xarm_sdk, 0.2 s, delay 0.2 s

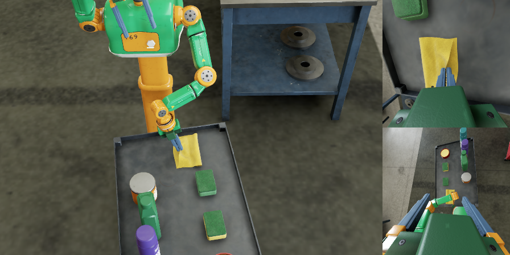R 317 37 1413, 40 31 -87, 6 -95 -31, 80. L 328 127 858, -2 25 -97, 20 -95 -25, 2. Camera 1494 255 2271, -67 -4 -74, -2 100 -4
right.set_servo_cartesian([316.7, 36.8, 1412.8, -160.5, -23.3, -4.2])
right.set_gripper_position(850)
left.set_servo_cartesian([327.9, 127.0, 858.0, -165.4, -1.8, 11.7])
left.set_gripper_position(18)

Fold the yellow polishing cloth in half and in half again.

right.set_servo_cartesian([316.7, 36.5, 1412.7, -160.5, -23.3, -4.2])
left.set_servo_cartesian([328.2, 115.2, 851.3, -173.8, -0.2, 6.0])
left.set_gripper_position(30)
